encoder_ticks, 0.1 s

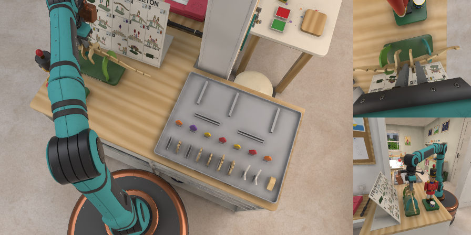R joints -37 9 92 0 78 36, 608 417 190, 0 0 -100, -2 100 0, 18. Base. Camera 136 -189 1146, 32 13 -94, 39 -92 1
1623,2151,3098,2046,2941,2461,18,0,0,2048

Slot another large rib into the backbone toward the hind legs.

1625,2145,3076,2046,2968,2460,18,0,0,2048
